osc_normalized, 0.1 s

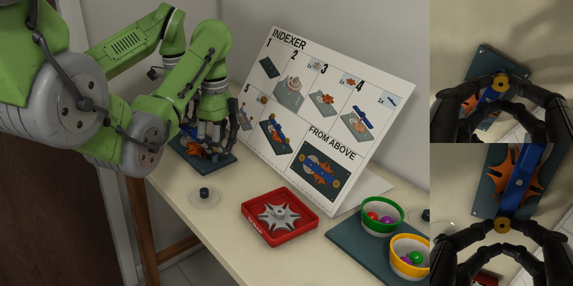R 487 18 57, 3 -7 -100, 93 38 0, 19, tips 18 -16 146, 18 19 146, -18 6 142, -18 -5 142. L 490 173 59, 6 -12 -99, 89 46 0, 18, tips 19 16 146, 18 -18 146, -18 -5 143, -18 5 143. Base. Camera 63 -575 569, 47 68 -56, 82 -58 -1

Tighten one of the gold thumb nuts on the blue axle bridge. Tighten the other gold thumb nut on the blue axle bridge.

[0.000, 0.000, 0.000, 0.000, 0.000, 0.000, 0.94, 0.000, 0.000, 0.000, 0.000, 0.000, 0.000, 0.000, 0.000, 0.000, 0.000, 0.000, 0.000, 0.000, 0.000, -0.002, -0.016, -0.002, -0.017, 0.95, 0.000, 0.000, 0.000, 0.000, 0.000, 0.000, 0.000, 0.000, 0.000, 0.000, 0.000, 0.000, 0.000, 0.000, 0.000]
